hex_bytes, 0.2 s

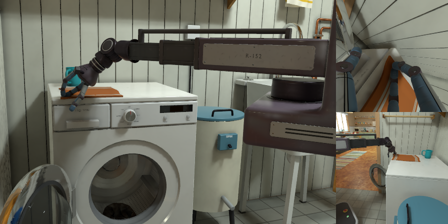R -379 189 1277, -72 70 -1, -47 -48 74, 52, tips 0 -81 147, 8 4 147, -6 10 147. Camera 1052, 1 19 98, 100 -3 0

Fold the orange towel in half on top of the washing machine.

8447777E07FF8017A4A89800800800800800800800800800
